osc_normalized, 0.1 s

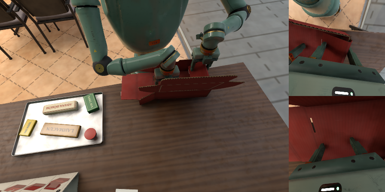R 324 -1 815, 1 0 -100, 14 99 0, 81. L 318 188 868, 0 -1 -100, 28 96 0, 67. Base. Camera 730 -213 1482, -49 11 -86, 31 95 -5

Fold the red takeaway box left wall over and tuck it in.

[0.000, 0.000, 0.000, 0.000, 0.000, 0.000, -0.46, -0.001, 0.004, -0.021, -0.004, 0.001, 0.001, -0.12, 0.000, 0.000, 0.000]
